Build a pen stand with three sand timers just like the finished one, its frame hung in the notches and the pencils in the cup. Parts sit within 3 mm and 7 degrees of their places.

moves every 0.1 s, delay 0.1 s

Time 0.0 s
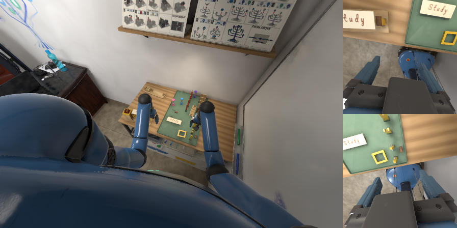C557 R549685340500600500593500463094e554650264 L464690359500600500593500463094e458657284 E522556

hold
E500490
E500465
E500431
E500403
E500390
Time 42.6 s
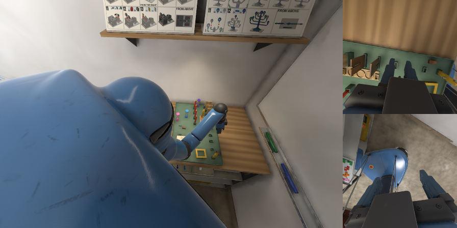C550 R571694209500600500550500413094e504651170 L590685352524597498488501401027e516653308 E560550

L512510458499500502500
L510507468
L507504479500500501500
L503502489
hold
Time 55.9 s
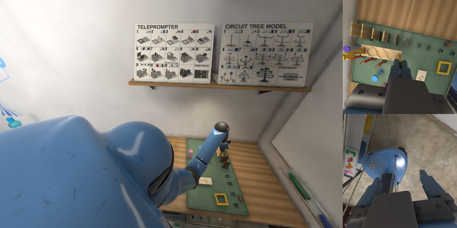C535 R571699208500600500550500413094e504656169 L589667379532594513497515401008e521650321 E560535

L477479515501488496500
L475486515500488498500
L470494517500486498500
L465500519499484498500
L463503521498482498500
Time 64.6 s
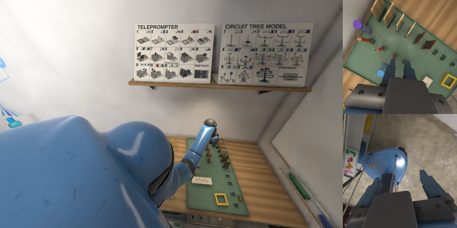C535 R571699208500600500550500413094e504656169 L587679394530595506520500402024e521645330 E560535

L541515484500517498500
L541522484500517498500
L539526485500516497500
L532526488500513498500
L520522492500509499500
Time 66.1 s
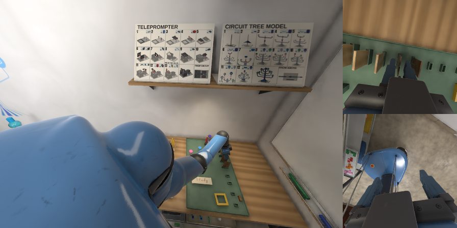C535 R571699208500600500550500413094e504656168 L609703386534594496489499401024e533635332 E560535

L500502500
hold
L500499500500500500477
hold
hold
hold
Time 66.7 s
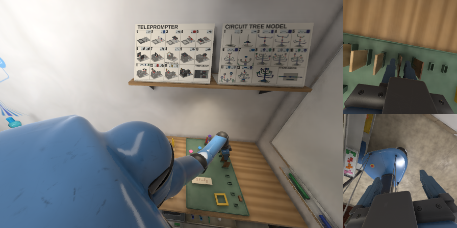C535 R571699208500600500550500413094e504656169 L609703386534594496489500401014e534635332 E560535

hold
hold
hold
hold
L499490500
L498481499500499500500
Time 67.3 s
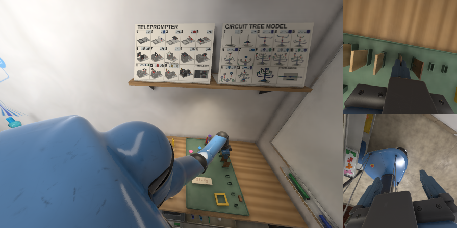C535 R571699208500600500550500413094e504656168 L609702386534594496489500401003e533636331 E560535

L491478494500495500500
L480480488500492500500
L469486483500487500500
L462492480500483500500
L459497479499482501500
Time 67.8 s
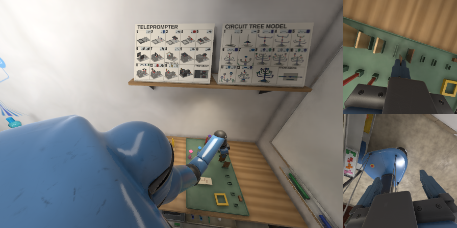C535 R571699208500600500550500413094e504656169 L596692379535594503509500400003e521650320 E560535

L459500480499482501500
L460501482500482500500
L460500484500481500500
L460500486499481501500
L461500487499481501500
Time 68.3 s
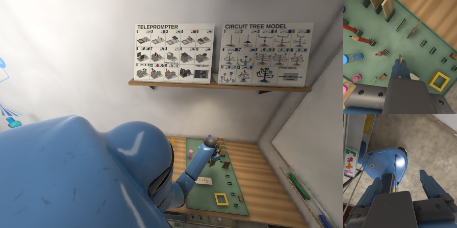C535 R571699208500600500550500413094e504656169 L574692370531594514542500409003e505661305 E560535

L461500489500481500500
L462500491500482500500
L462500493500482501500
L463500494500481501500
L464500496500481500500
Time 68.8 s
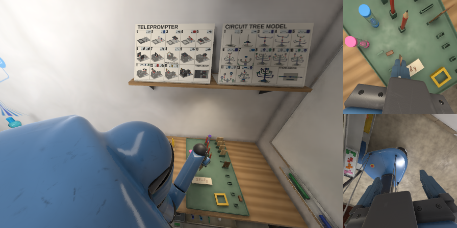C535 R571699208500600500550500413094e504656169 L554692365524594524571500430003e493665292 E560535

L464500497500482500500
L464500499500482500500
L465500501500482501500
L466499503500481501500
L466499504500481500500
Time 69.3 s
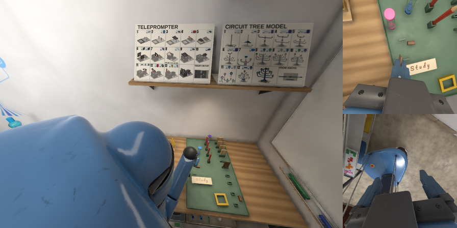C535 R571699208500600500550500413094e504656169 L534691365514594531591500459003e487666284 E560535

L466500505500482500500
L467499507500482501500
L468499509500482501500
L468500510500481500500
L468500512500481500500
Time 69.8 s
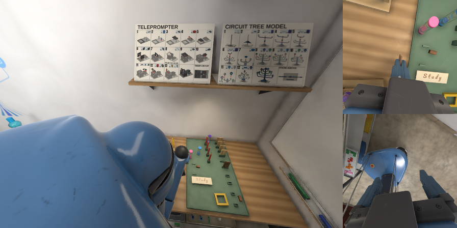C535 R571699208500600500550500413094e504656169 L516691369503594534600499493003e485666281 E560535

L469499513500482501500
L470499515500482501500
L470499517500482500500
L470499518500481500500
L471499519500481501500
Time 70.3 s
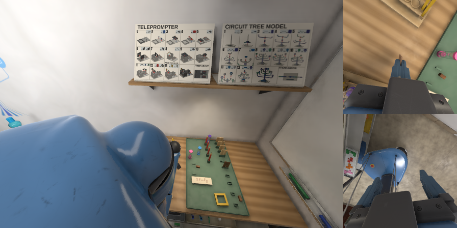C535 R571699208500600500550500413094e504656169 L499691378491594533596499528003e487666287 E560535

L472499522500482501500
L473499523500482500500
L473498524500482500500
L473498526501482501500
L474499528501482501500
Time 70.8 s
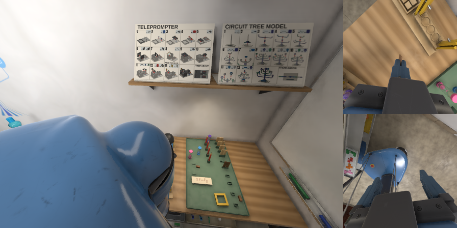C535 R571699208500600500550500413094e504656169 L484691391480594527581500559003e488664301 E560535

L475499529500481500500
L476498531500481500500
L476498533500482500500
L477499534500482500500
L477499535501482500500
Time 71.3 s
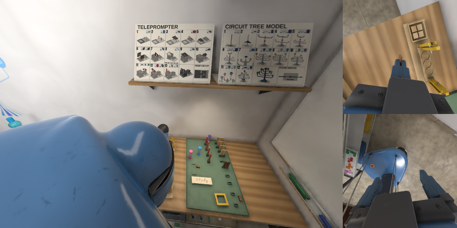C535 R571699208500600500550500413094e504656169 L469690411471594517552500586003e486657321 E560535

L478499537501482500500
L479500538500482500500
L481504538500484500500
L484510535501486500500
L489514525501489500500
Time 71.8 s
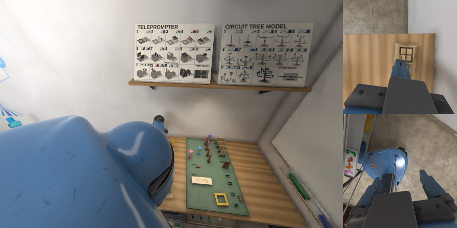C535 R571699208500600500550500413094e504656168 L459693429467594508525501597003e483642344 E560535

L494514515501494500500
L498508507501498500500
hold
L500500500
hold
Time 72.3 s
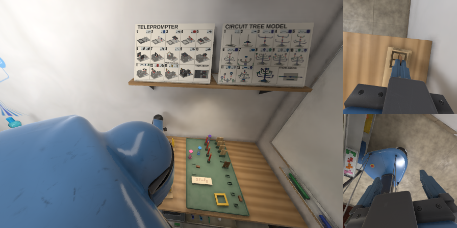C535 R571699208500600500550500413094e504656169 L457697433467594507519500598003e482637349 E560535

L500500500
hold
L500502500
L500504500499500501500
L500506500
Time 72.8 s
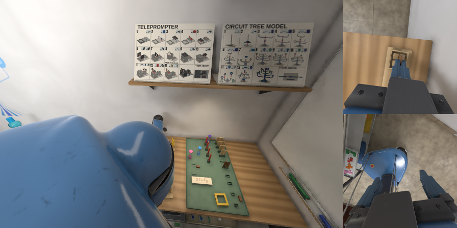C535 R571699208500600500550500413094e504656169 L457698433466594506520501598003e482637350 E560535

L500507499
L500507499
L500506500
L500505500
L500504500
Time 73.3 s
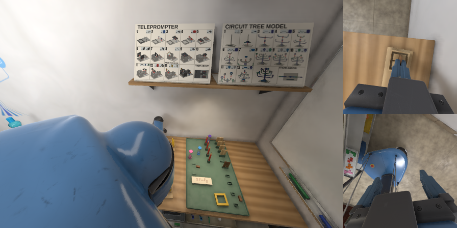C535 R571699208500600500550500413094e504656169 L457701433466594506519501598003e482636350 E560535

hold
hold
hold
L500501500500500500514
L500501500500500500513
hold
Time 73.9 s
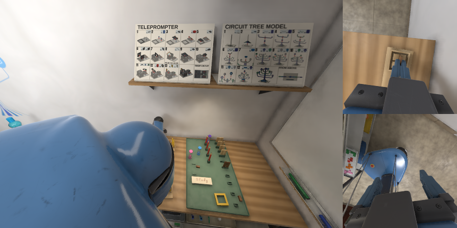C535 R571699208500600500550500413094e504656169 L457701433466594506519501598003e482636351 E560535

hold
hold
hold
L504493498500501500500
L512481495500503500500
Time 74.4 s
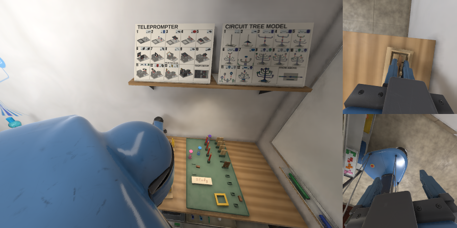C535 R571699208500600500550500413094e504656168 L458701433466594506520501598016e482637350 E560535

L521471492500506499500
L528464490500508499500
L530467488500508499540
L530478488499508499540
L534488487499510499540
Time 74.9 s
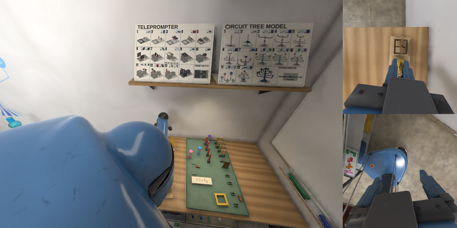C535 R571699208500600500550500413094e504656169 L472685427469594511534500594016e488644342 E560535

L542494484499512499540
L549497481499514499535
L551498480499514499500
L552498480498514498500
L552497480498515498500
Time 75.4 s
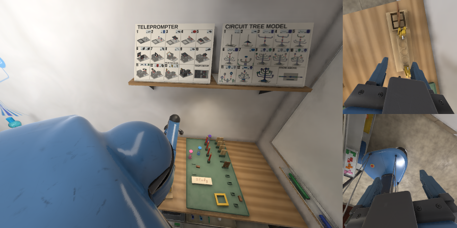C535 R571699208500600500550500413094e504656169 L498683417475595517556500583057e497650333 E560535

L551497481499515498500
L551498481499514498500
L551498480498514499500
L551497480498515499500
L552497480498515499500
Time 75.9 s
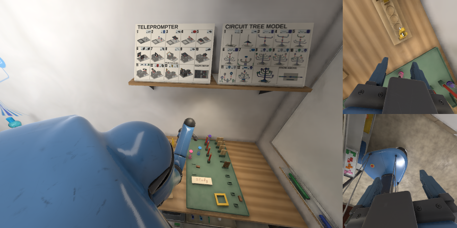C535 R571699208500600500550500413094e504656168 L527681406482596521577501563057e506653326 E560535

L552498480498514499500
L551498480499514498500
L551497480499515498500
L551497480498515499500
L551497480498515499500
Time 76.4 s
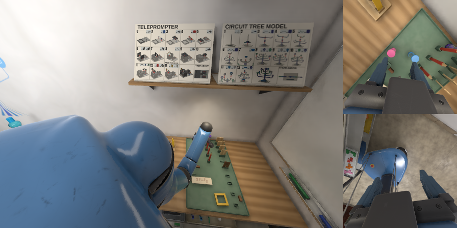C535 R571699208500600500550500413094e504656169 L555680395490597522592501540057e516651323 E560535

L552498479498515499500
L552499479498514499500
L551499480498514499500
L549500480498514499500
L546506481498513499500
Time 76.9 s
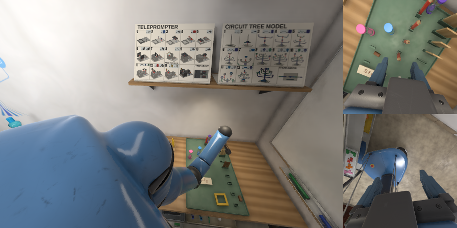C535 R571699208500600500550500413094e504656169 L586680383497598520599501511057e528646321 E560535

L542513483499512499500
L539520484499512499500
L537526485499511500500
L531526488499509500500
L520523492499506499500
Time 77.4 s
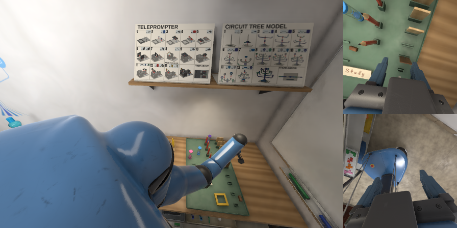C535 R571699208500600500550500413094e504656169 L604691375500598518600501492057e538640319 E560535

L509516496
L503506499500501499500
hold
hold
hold
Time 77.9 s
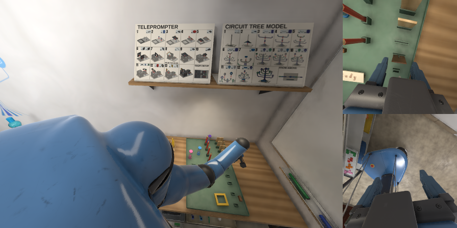C535 R571699208500600500550500413094e504656169 L607695374502598517599500489057e540639319 E560535

L499510500
L499520500
L499521500
L500515500
L500508500
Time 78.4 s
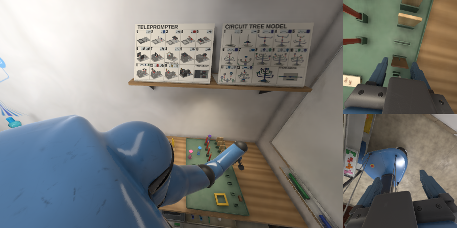C535 R571699208500600500550500413094e504656168 L607703374502598517599500489057e540639319 E560535

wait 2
L500500500500500500460
L500500500500500500460
L500499500500500500460
hold
L500500500500500500460
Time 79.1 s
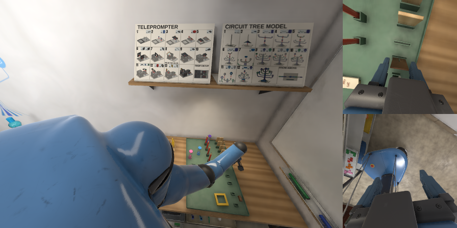C535 R571699208500600500550500413094e504656169 L607704374502598517599500489041e540639319 E560535

L500500500500500500490
L500500500500500500490
L500500500500500500490
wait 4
L500490500
L498481499
L488478497501497499500
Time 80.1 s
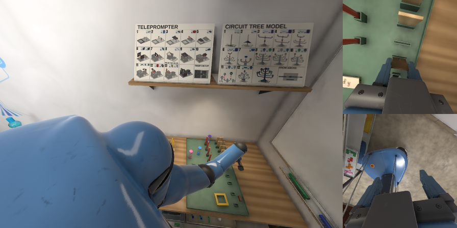C535 R571699208500600500550500413094e504656168 L606700374502598518599500489040e539640319 E560535

L475479495501494498500
L461483493501491498500
L451487492501489498500
L446490493502488498500
L446492495502487498500
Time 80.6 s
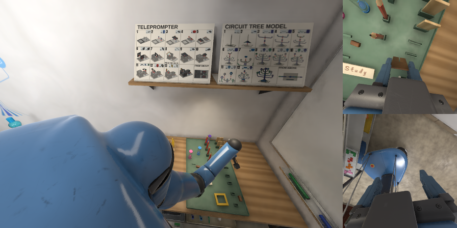C535 R571699208500600500550500413094e504656169 L588691371503598520600496504040e522654311 E560535

L446494496502486498500
L445494499502486498500
L445493501502486498500
L445492503503486498500
L445492506503486498500
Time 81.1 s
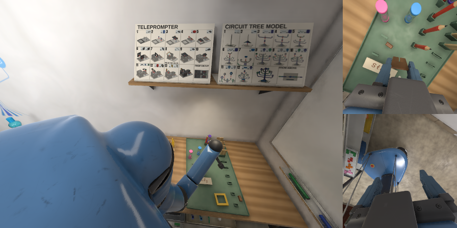C535 R571699208500600500550500413094e504656169 L559687370503597525595490529040e504662302 E560535

L445493509503486498500
L446493512504486498500
L446492514504485499500
L447492517503485499500
L448492520502485500500
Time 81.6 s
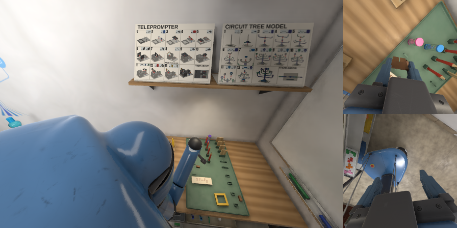C535 R571699208500600500550500413094e504656169 L527682377499595532583483554040e493665296 E560535

L449492522501485501500
L450492524501485501500
L451492526501485500500
L452492529500486500500
L454492531500486501500
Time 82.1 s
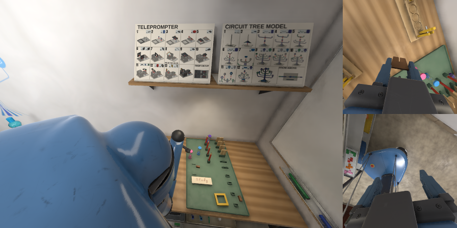C535 R571699208500600500550500413094e504656169 L502679388491594532567482572040e491663305 E560535

L455492533500486501500
L457492535500486500500
L459492537500486499500
L461492538499486499500
L463493539496487499500
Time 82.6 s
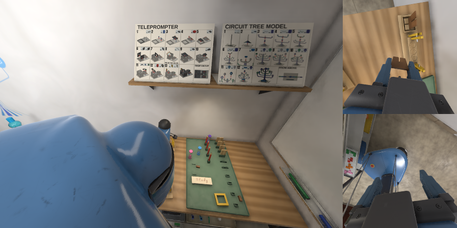C535 R571699208500600500550500413094e504656169 L479675407484595527545483587040e486656324 E560535

L465495539493488499500
L468497538492489499500
L472505535492489499500
L476513531492490499500
L483515523494493499500
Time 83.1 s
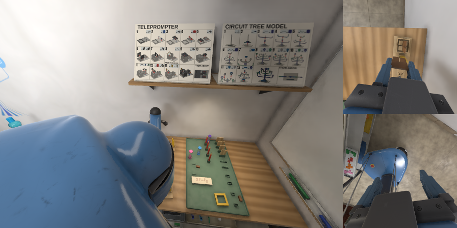C535 R571699208500600500550500413094e504656168 L462675427482598509524495597040e479639347 E560535

L489514515497496499500
L495509508
L499503503500500500500
hold
hold
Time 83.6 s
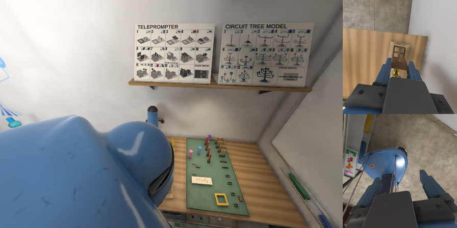C535 R571699208500600500550500413094e504656169 L458680433483598503519500598040e477633352 E560535

L500502500
L500504500
L500506500
L500508500
L500512500
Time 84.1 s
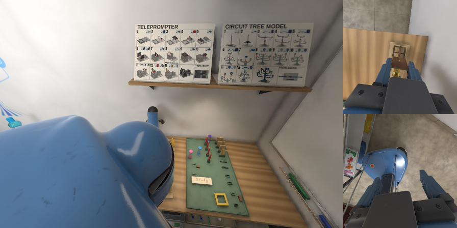C535 R571699208500600500550500413094e504656168 L458682433483598503519500598040e478634352 E560535

L500516499
L500520500
L500523500
L501524500
L501523500
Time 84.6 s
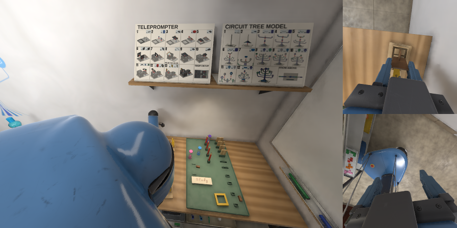C535 R571699208500600500550500413094e504656169 L458693433483598503519500598040e478634352 E560535

L500518500
L500512500
L500510500
L500508500
L500504500
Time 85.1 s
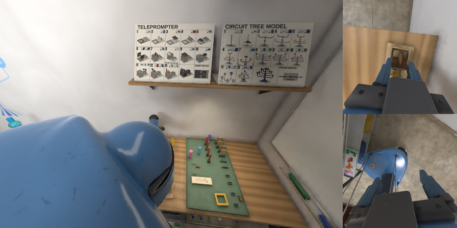C535 R571699208500600500550500413094e504656169 L458702433483598503519500598040e478633352 E560535

L500501500
hold
hold
L500501500500500499515
L500501500500500499511
hold
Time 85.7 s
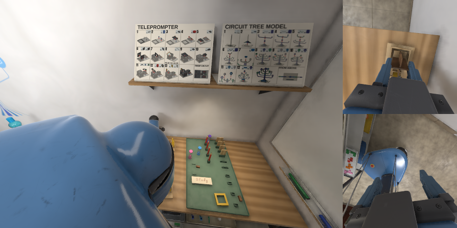C535 R571699208500600500550500413094e504656169 L458702433483599503519500598040e477633353 E560535

hold
hold
hold
L500496500
L500490499
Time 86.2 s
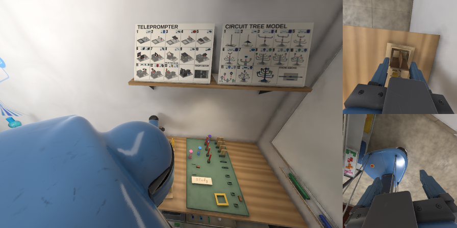C535 R571699208500600500550500413094e504656168 L458702433483599503519500598051e477633352 E560535

L500485500
L500482500
L506479499
L517475497500499498500
L530475495500499496472
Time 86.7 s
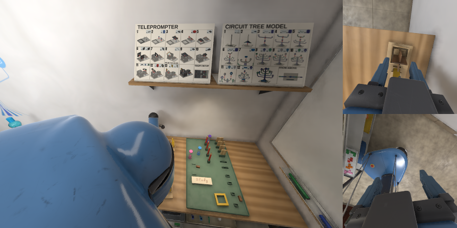C535 R571699208500600500550500413094e504656168 L460693432484599504519500598051e479635351 E560535

L542477494501499495500
L548480493501499495500
L551483492501500494500
L551484492501500493500
L551485492501499493500
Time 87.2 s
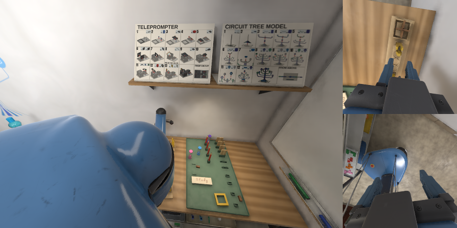C535 R571699208500600500550500413094e504656169 L484681429494600506518495598023e488640347 E560535

L551484493501499494500
L552484492501499494500
L552484492502499493500
L551484492502500493500
L551483492501500494500
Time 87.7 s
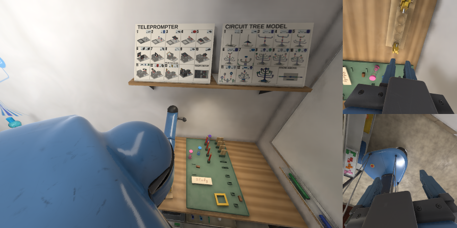C535 R571699208500600500550500413094e504656168 L512673424505599509515490598023e497641345 E560535

L551483493501499494500
L551484493502499493500
L551484493502499493500
L551483492501499494500
L551483492501500494500
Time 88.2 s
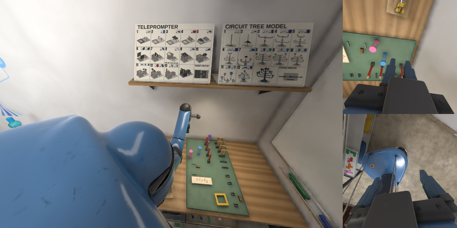C535 R571699208500600500550500413094e504656168 L541663420517598512512486598023e508638344 E560535

L549484493502500493500
L547484493502499494500
L540486494501499495500
L529490495501500496500
L517494498
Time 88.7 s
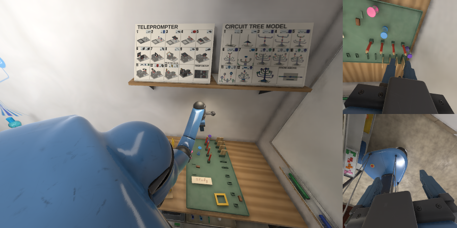C535 R571699208500600500550500413094e504656169 L566655416527595515510482598023e517635344 E560535

L507498499
L501500500500500499500
L499500500
hold
R500502500 L499502500
